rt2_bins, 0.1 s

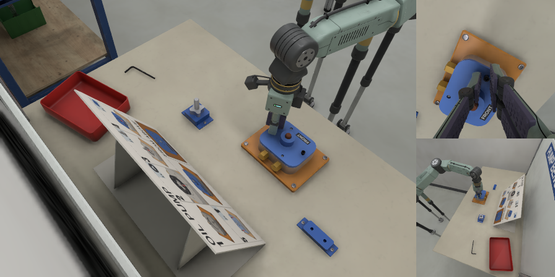R 740 277 78, 0 0 -100, -87 -49 0, 13. Base. Camera 1191 578 766, -36 -45 -82, -78 63 -1

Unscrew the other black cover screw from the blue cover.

0 128 127 128 128 128 85 227 128 128 128
